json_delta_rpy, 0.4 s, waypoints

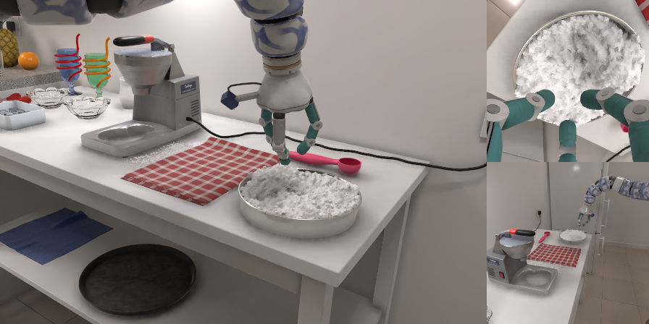R 527 -553 144, 26 0 -96, 93 26 25, 30, tips 0 -23 147, 20 11 146, -20 11 146. Camera -137 -893 406, 78 51 -36, 56 -83 3

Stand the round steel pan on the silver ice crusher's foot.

{"arm": {"position": {"x": -54.5, "y": 24.4, "z": -65.6}, "rotation": {"roll": 5.3, "pitch": -4.1, "yaw": -28.8}, "thumb": {"thumb_x": 0.0, "thumb_y": -0.1, "thumb_z": 0.0}, "index": {"index_x": 0.5, "index_y": 0.6, "index_z": 0.5}, "middle": {"middle_x": -0.6, "middle_y": -0.1, "middle_z": 0.4}}}
